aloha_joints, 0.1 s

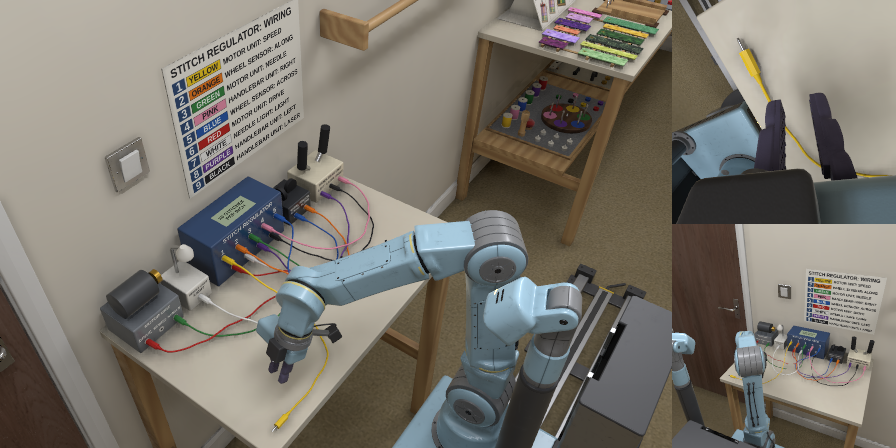R joints -3 1 33 116 0 58 -65, 358 266 935, 8 32 -94, 98 -22 1, 20. Torso joints 311. Base. Camera -134 749 1939, 44 -59 -67, -80 -59 -1
[-0.061, 0.011, 0.571, 2.026, 0.007, 1.008, -1.142, 0.27, 0.311, 0.000, 0.000, 0.000]

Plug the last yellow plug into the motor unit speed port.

[-0.082, 0.016, 0.591, 2.072, 0.058, 0.977, -1.246, 0.27, 0.311, 0.000, 0.000, 0.000]
